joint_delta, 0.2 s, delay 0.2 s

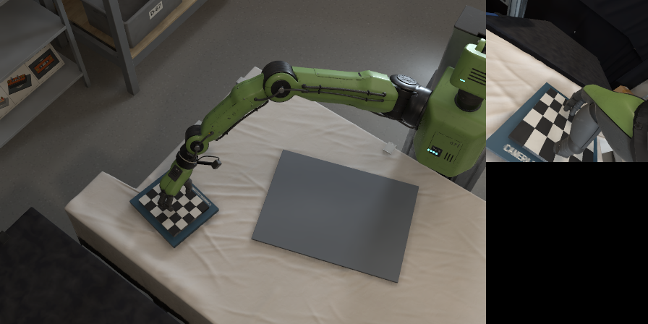R joints -59 122 58 21 133, 544 -617 54, 1 -2 -100, 97 -23 1, 61, tips 15 8 124, 24 84 126, 6 85 126, -10 40 66. Torso joints 521. Base. Camera 1191 41 1753, -43 -28 -86, -53 85 -1

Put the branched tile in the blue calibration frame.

R566460433663407535t501479499i500521499m500521500r500500500 T496 B500500500
